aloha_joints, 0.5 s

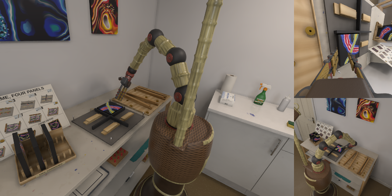R joints 25 33 24 84 41 64 129, 605 -85 953, 1 64 -77, 1 77 64, 37. Torso joints 263. Base. Camera -115 752 1515, 42 -79 -45, -86 -51 10
[0.434, 0.582, 0.424, 1.461, 0.712, 1.118, 2.251, 0.28, 0.263, 0.000, 0.000, 0.000]

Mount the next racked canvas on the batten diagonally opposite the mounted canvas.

[0.434, 0.580, 0.422, 1.461, 0.709, 1.124, 2.254, 0.28, 0.263, 0.000, 0.000, 0.000]
